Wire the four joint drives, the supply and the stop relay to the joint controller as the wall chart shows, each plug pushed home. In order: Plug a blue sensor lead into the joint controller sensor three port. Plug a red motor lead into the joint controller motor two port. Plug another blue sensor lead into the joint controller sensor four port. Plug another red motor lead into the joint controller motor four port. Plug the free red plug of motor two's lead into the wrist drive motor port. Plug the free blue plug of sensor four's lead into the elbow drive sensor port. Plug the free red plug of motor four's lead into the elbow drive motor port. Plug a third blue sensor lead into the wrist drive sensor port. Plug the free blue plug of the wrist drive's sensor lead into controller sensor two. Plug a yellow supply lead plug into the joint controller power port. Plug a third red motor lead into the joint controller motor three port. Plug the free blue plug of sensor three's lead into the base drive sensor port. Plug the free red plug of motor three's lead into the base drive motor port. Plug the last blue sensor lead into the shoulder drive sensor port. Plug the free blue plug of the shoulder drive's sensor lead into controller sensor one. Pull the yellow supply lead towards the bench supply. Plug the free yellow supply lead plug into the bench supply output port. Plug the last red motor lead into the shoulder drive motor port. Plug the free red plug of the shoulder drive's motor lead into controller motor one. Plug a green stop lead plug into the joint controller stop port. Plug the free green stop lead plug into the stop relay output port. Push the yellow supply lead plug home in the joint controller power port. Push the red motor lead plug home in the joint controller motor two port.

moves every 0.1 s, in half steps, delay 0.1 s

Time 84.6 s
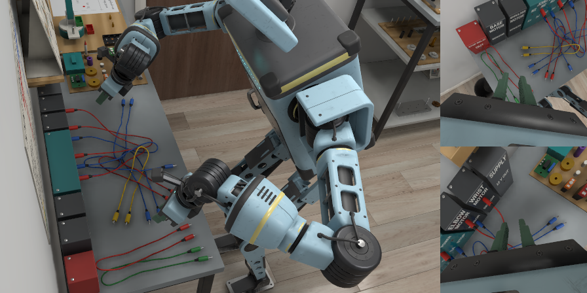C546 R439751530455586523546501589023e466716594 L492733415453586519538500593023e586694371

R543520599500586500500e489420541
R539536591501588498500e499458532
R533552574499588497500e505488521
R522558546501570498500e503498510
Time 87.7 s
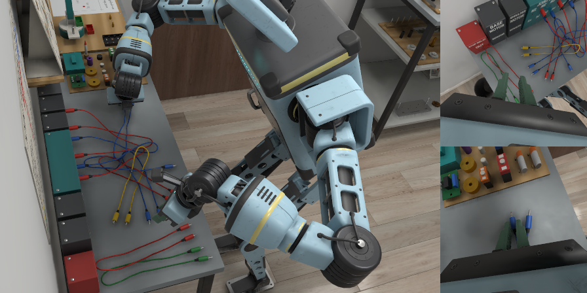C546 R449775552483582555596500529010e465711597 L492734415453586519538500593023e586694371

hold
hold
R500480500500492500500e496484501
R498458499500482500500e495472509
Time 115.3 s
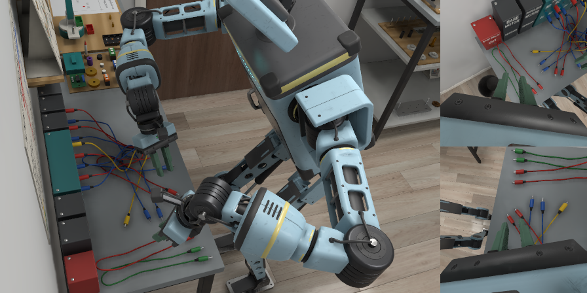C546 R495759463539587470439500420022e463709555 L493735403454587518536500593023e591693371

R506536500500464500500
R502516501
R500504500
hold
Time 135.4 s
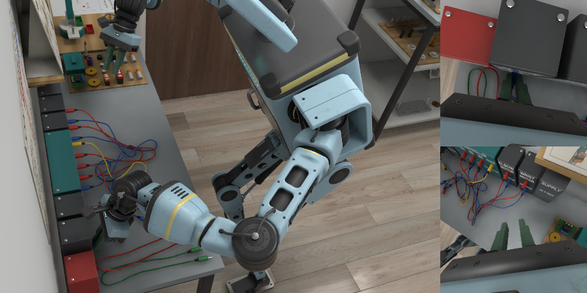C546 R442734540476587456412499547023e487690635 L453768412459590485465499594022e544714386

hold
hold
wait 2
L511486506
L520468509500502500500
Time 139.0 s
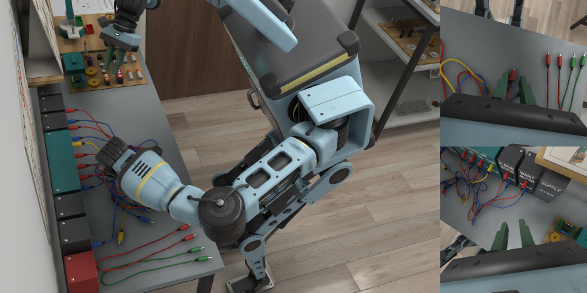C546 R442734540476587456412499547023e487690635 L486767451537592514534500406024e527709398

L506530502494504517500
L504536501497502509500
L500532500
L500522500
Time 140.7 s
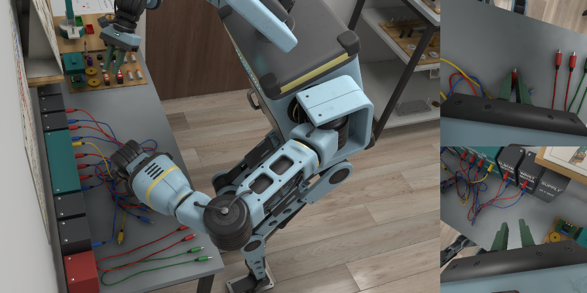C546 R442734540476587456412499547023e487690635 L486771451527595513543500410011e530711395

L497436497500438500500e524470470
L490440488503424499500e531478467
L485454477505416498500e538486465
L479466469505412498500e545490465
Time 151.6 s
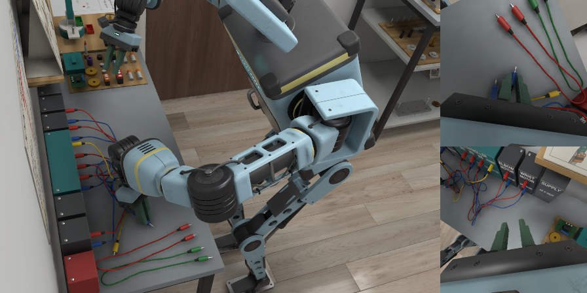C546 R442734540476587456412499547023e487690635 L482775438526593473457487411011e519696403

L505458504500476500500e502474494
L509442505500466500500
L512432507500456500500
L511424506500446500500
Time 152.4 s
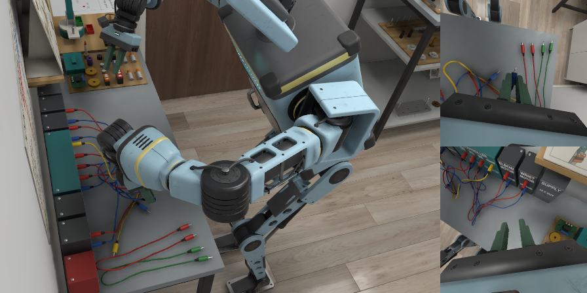C546 R442734540476587456412499547023e487690635 L484751440538592503537488408011e526685396

L486498503506406500500e533512467
L484500503506406500500e541506464
L482498502506404502500e546504461
L478498501505406504500e547500464
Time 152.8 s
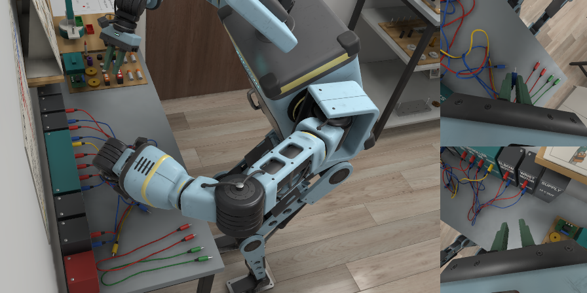C546 R442734540476587456412499547023e487690635 L481751440525591532589491456011e534687388

L475498499505406504500e548498467
L474500497504404506500e553496466
L472502494504406508500e546494472
L468498495502410507500e535488481
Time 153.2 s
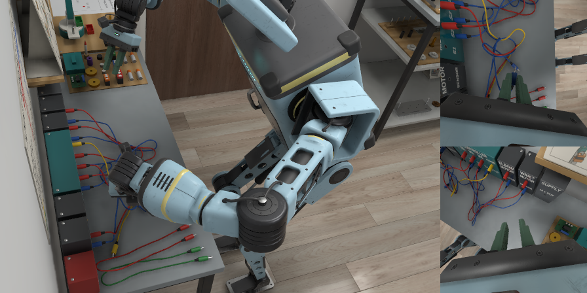C546 R442734540476587456412499547023e487690635 L475750440494590543596494526011e545686381

L469498493502416507500e521476490
L469500493502422507500e515474493
L469498491500428506500e502478501
L471500492498430506500
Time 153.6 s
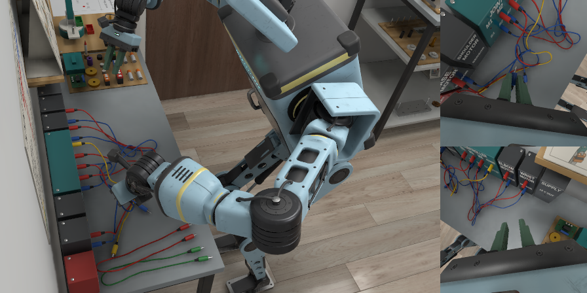C546 R442734540476587456412499547023e487690635 L468750439468589532565496576011e548682380

L469498493498430506500e487506506
L469502493499430504500e480538508
L466504494498428506500e472556513
L465518491497420508500e456556527
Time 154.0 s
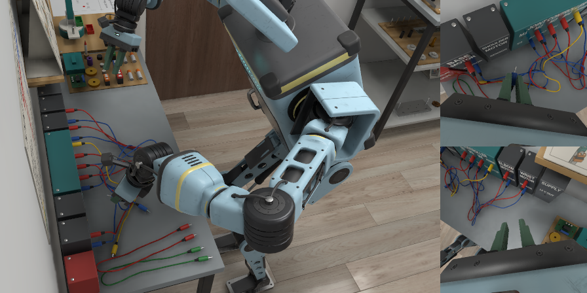C546 R442734540476587456412499547023e487690635 L461750437454588509518499598011e543688382

L464534489495418507500
L472552490496438505500
L485568495499462504500
L493564495499478502500
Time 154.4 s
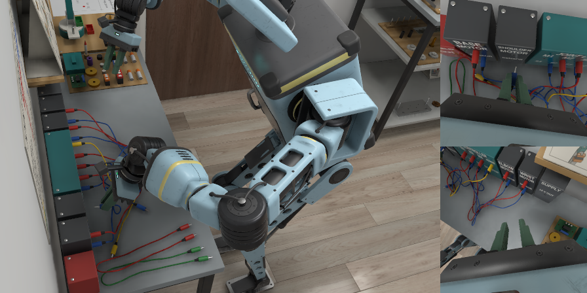C546 R442734540476587456412499547023e487690635 L455761435452587486471500596011e533697389

L495548496500486500500
L498526499500494500500e493508508
hold
hold
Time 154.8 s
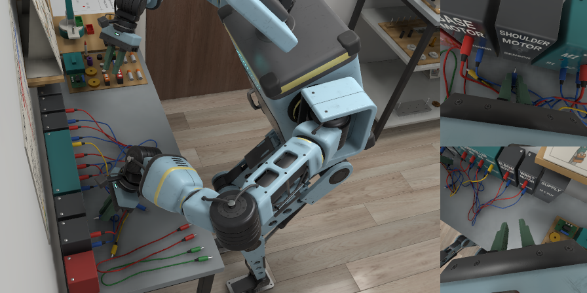C546 R442734540476587456412499547023e487690635 L454768435453587483465500594011e532701391

hold
hold
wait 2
L493500495
L488502491
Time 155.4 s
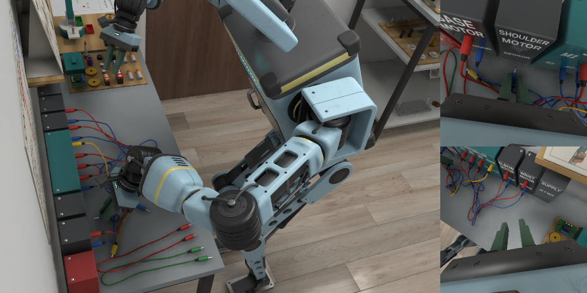C546 R442734540476587456412499547023e487690635 L454768434453587483465500594011e532701391

L486502491
L486500493
L485500495
L485500495
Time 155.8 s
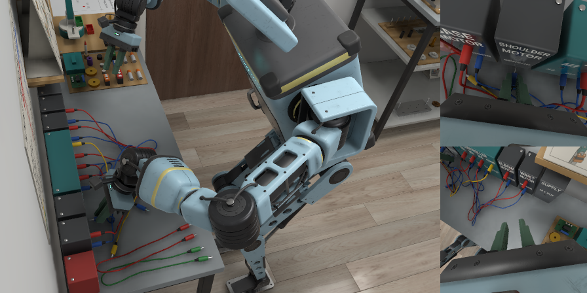C546 R442734540476587456412499547023e487690635 L451768433453587483465500594011e531701392

L488500493
L488500493
L483498494
L479498492
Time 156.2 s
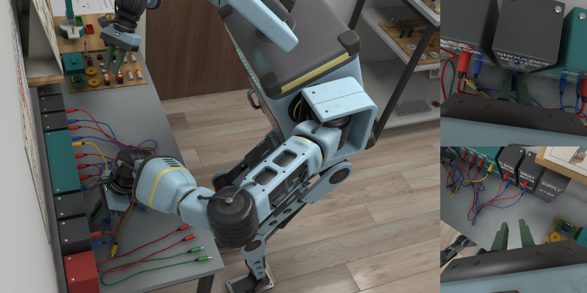C546 R442734540476587456412499547023e487690635 L448769432454587483465500594011e530701393

L479498492499500504500
L478498490
L480498491
hold
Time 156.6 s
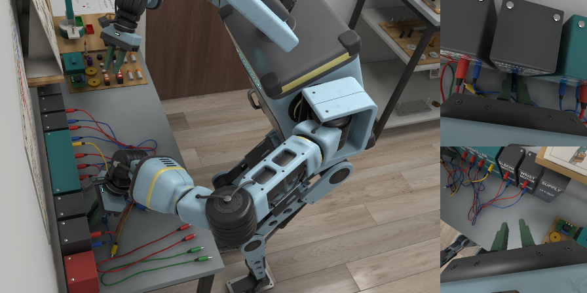C546 R442734540476587456412499547023e487690635 L447769431454587483465500594011e529701393

hold
L494498498499500504500
L504498501
hold
L504498501
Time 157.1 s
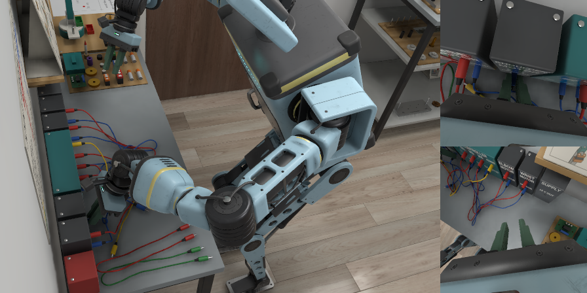C546 R442734540476587456412499547023e487690635 L447769431453587483465500594011e530701393

hold
L504498501
hold
hold
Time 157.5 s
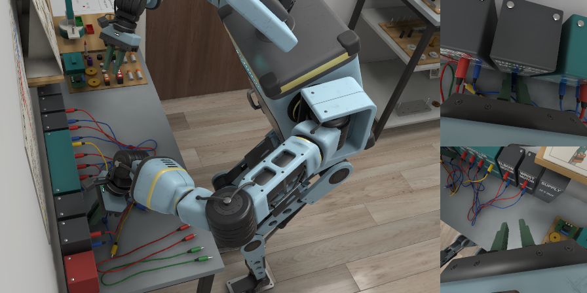C546 R442734540476587456412499547023e487690635 L447769431453586483465500594011e530701393

L502498501501500498513
L500498500
hold
hold
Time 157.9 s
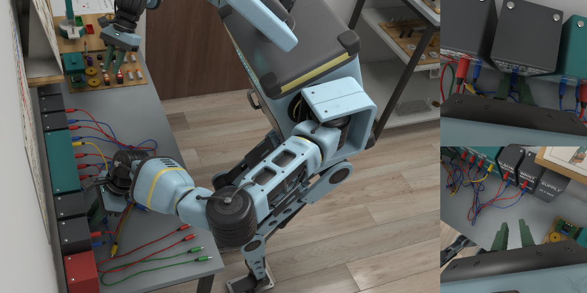C546 R442734540476587456412499547023e487690635 L447768431453587483465500594024e530701393

hold
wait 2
R510504472500488500500 L509482503e502484494
R523510438500474500500 L519462507e506474489
R532516412501466498500 L526444510e512470485
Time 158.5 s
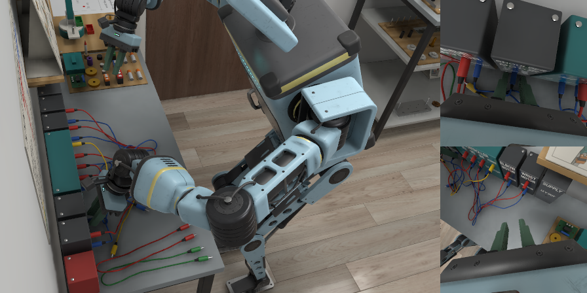C546 R444735536479587455409499541023e483691632 L448765432453587483466500594024e530698392

R538518395501458498500 L535432510e514468484
R541518387500456500500 L540430506500504500500e523466478
R541518387498456499500 L548432498500512500500e540460466
R540518389498456499500 L561444478501526498500
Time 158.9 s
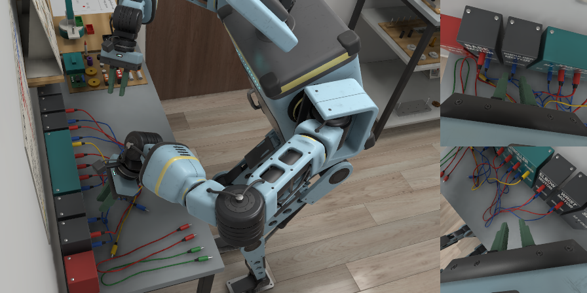C546 R452739513495587451401500510023e469694613 L457751434453587484468500595024e536690386

R540518389500456500500 L575458459501542498500
R542516385500456500500 L582466445503552499500
R540518389500458500500e470512389 L583472443503554499500
R542518392498458499500e480510386 L579472446503552499500
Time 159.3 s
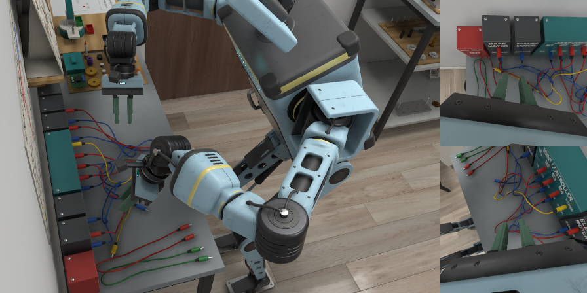C546 R462743488512587452403501476023e460698589 L473741424450586500500500600024e563687374

R540518391497458501500 L574474450503548499500
R540520391499458502500 L560478458501540498500
R539520393500458500500 L543486469500528500500
R536526400500460500500 L523492485500516500500
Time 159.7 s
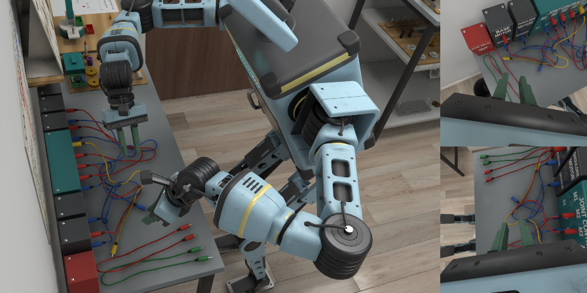C546 R471747464527587458416500446023e460702561 L488736414452586516533500595024e584686371

R532538412500462500500e530520389
R521554444499472502500e526522422
R510568472499482502500e522530457
R501562492497488501500e516530480
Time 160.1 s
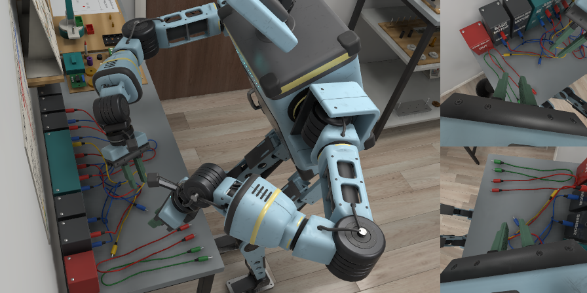C546 R477757448537587467432501427023e466707543 L490735413453586518537500593024e585686371

R498546499
R499526502500498500500
R500510500
hold
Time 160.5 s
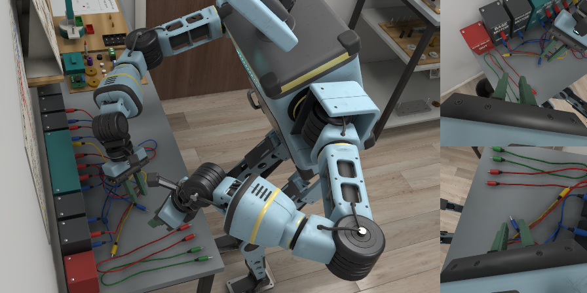C546 R477765447539586468436500423023e468711541 L489735413453586518537501593024e585686371

hold
hold
hold
hold
R503516499
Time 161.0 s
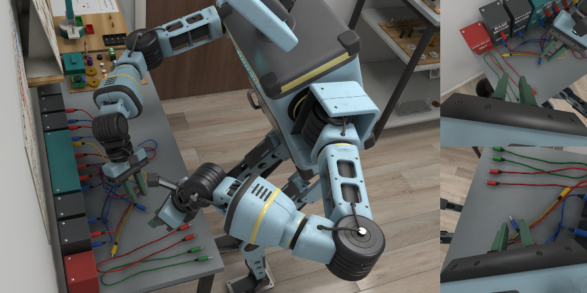C546 R477765447539586468436500423023e468711541 L490735413453586518537501593024e585686371

R507532498
R507540498
R503538499
R500532500501500503500
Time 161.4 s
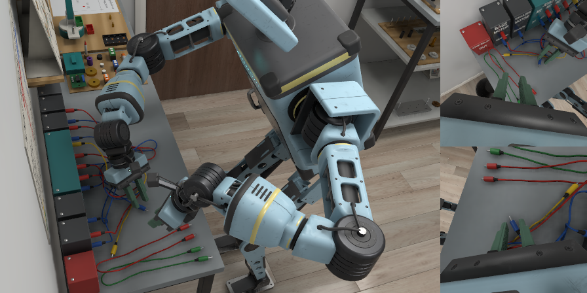C546 R478773447539586468436500424023e469715540 L490735413453586518537501593024e585686371

R500522500
R500510500
hold
R500500500
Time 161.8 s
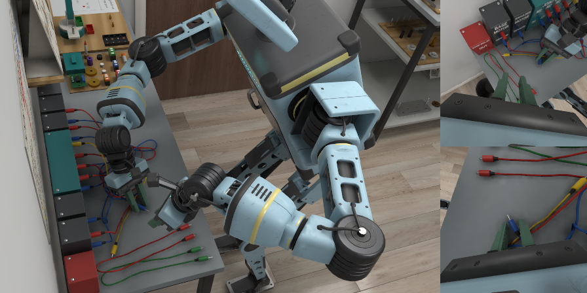C546 R478776447538587468436500423023e470716540 L490735413453586518537501593024e585686371

R500500500500500500477
hold
hold
hold
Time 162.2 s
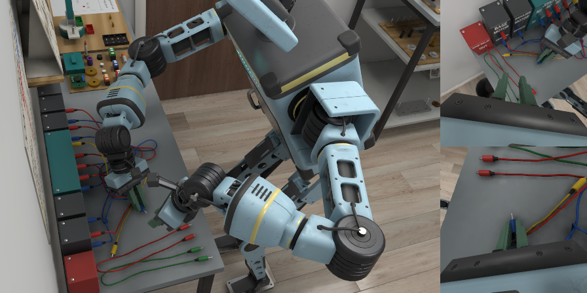C546 R478776447538587468436500423011e470716540 L490735413453586518537501593024e585686371

hold
hold
R500500500500500500512
hold
hold
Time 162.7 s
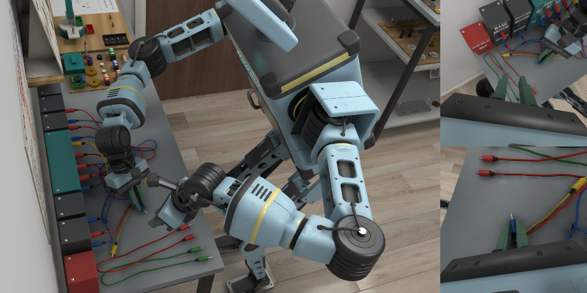C546 R478776447538587468436500423022e470716540 L490735413453586518537501593024e585686371

hold
hold
hold
hold
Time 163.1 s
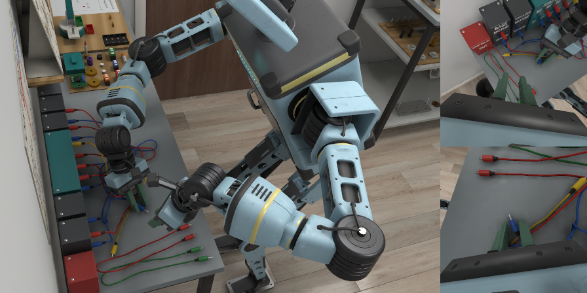C546 R478776447538587468436500423022e470716540 L490735413453586518537501593024e585686371

R500492500
R500482500
R500472500
R500468500
R500460500e490476505
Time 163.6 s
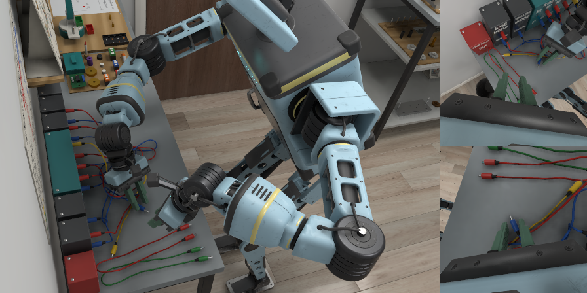C546 R478771447538587468436500423022e469714541 L490735413453586518537501593024e585686371

R500456500e488472504
R500458500e490476503
R500466500e495482502
R500480500
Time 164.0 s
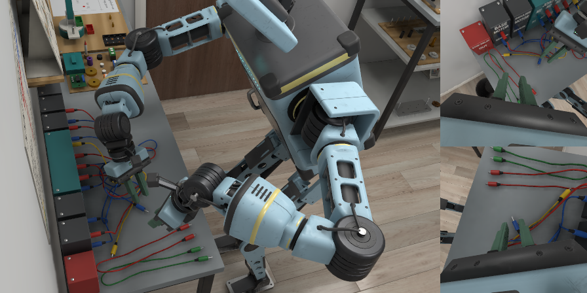C546 R478762447538587468436500423022e467709541 L490735413453586518537500593024e585686371

R500494500
hold
hold
R496510501498506499500
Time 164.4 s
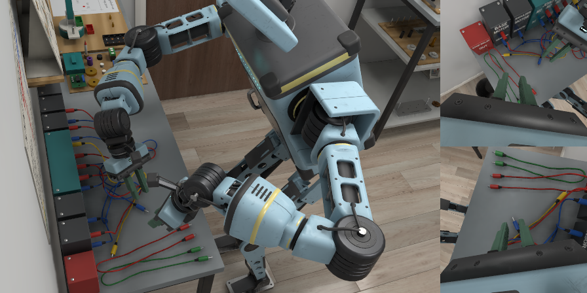C546 R478761447538587468436500423022e467708541 L490735413453586518537501593024e585686371

R492520499499512497500
R492522499501512498500
R494516500500508500500
R497510501
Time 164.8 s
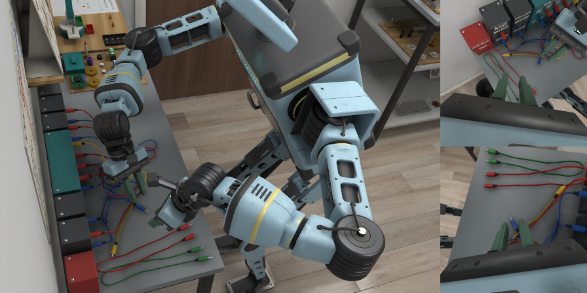C546 R476765447536587465430500429022e467711543 L489735413453586518537500593024e585686371

R500504500500502500500
hold
hold
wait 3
R505514498
